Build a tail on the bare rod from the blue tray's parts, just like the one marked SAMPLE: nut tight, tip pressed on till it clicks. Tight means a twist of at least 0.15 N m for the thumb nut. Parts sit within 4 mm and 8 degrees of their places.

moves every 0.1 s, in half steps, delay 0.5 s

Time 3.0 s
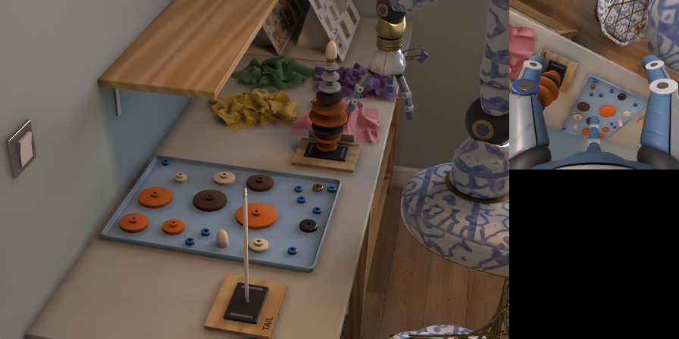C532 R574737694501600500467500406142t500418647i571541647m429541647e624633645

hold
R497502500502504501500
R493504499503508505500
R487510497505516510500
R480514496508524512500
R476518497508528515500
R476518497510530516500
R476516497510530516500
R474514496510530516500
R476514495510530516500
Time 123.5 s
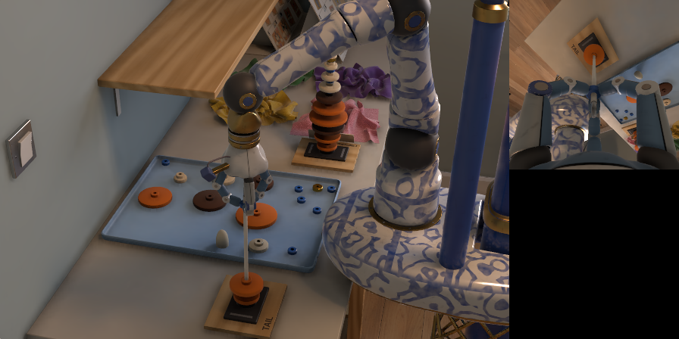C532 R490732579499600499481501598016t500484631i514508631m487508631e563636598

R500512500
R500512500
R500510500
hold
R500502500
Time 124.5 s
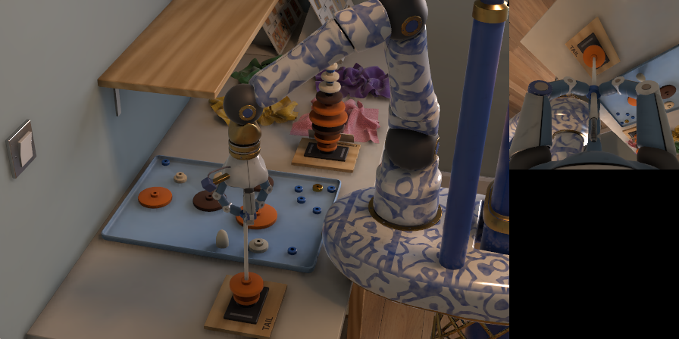C532 R490738579499600499481500598016t500484631i514508631m487508631e561637596

Ri501501500m499501500
Rt500498500i502501500m498501500
Rt500498500
Rt500496500i503501500m497501500
Rt500497500m497501500
Ri502501500m497502500
Rm498501501
Ri501501501m498501501
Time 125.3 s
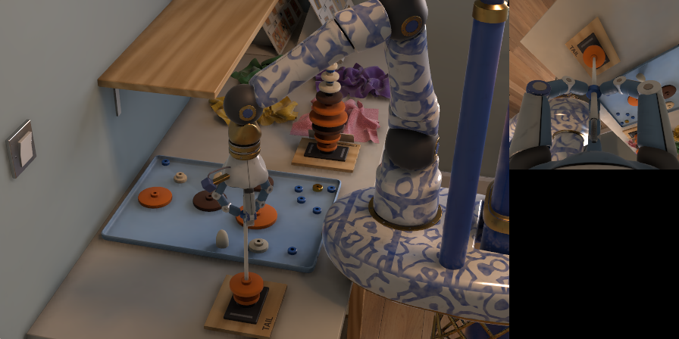C532 R490738579499600499481501598020t500481632i516509632m485509632e561637595

Rt500499501
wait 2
R500484503t500501500
R500464503
R502438501
R501422498
R501414498
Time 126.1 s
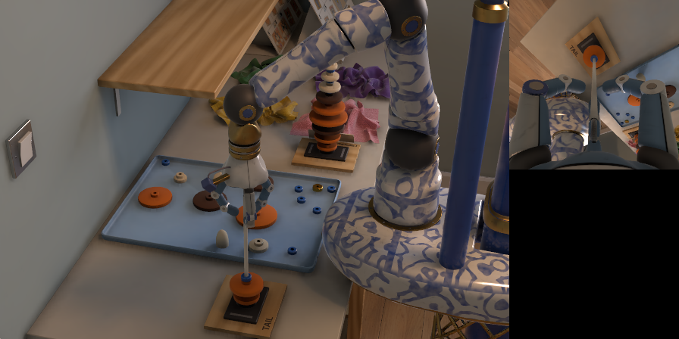C532 R490738579499600499481501598028t500477633i519511633m481511632e561637595

R502420507
R498442530
R495468554
R496494574
R501512584
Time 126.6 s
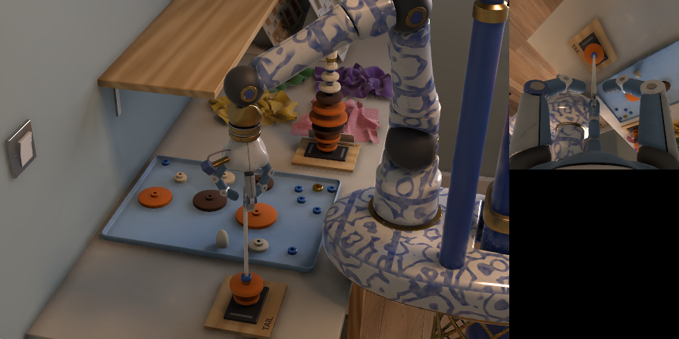C532 R490726580499600499481501598028t500478633i519511633m481511632e564635601

R503526582
R503538575
R507554568503500500500
R510568562
R514572557
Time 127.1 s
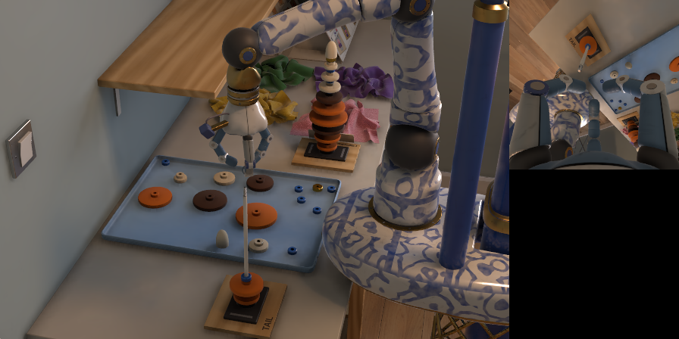C532 R489714589499600499481501598028t500478633i519511633m481511632e567633610

R513568552
R510554543
R505538531
R501518514
R500504506
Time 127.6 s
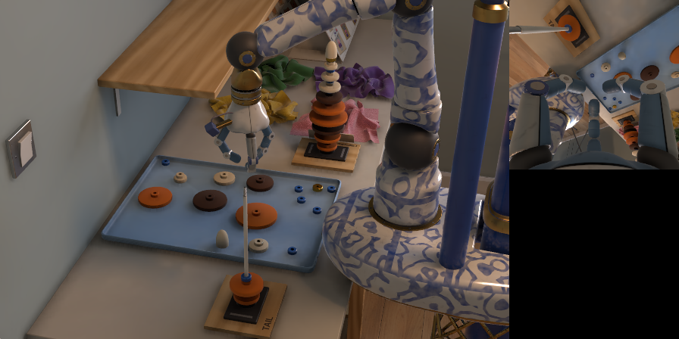C532 R491726609499600499481500598028t500478633i519511633m481511632e567633614

hold
hold
R500500500
hold
R502502504503500500500
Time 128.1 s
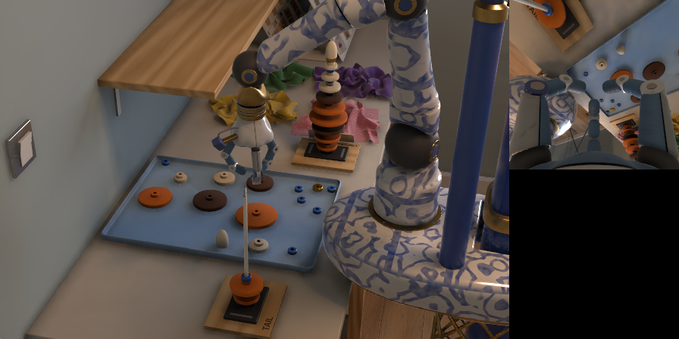C532 R493738618499600500481500598028t500478633i519511633m481511632e564634611

R502506510504500498500
R504510514507502495500
R504514517510502495500
R507516519511500494500e485504492
R510520525512500492500e481504497
R510524530514500491500e476506497
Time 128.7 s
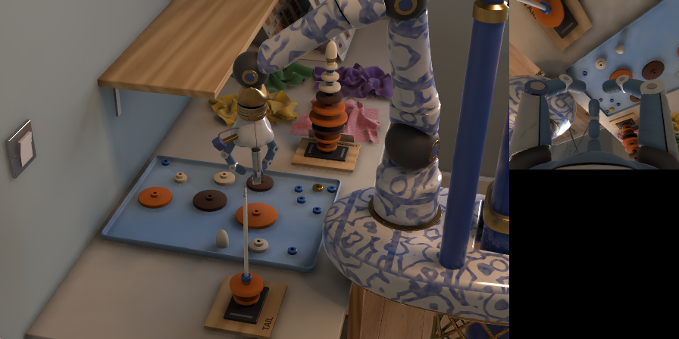C532 R493739619499600501481499598028t500478633i519511633m481511632e564634611

R512530532515500489500e471508496
R515532534516500488500e466508499
R517534536515500486500e465510504
R518538537513500485500e460510510
R521542537512500486500e459512517
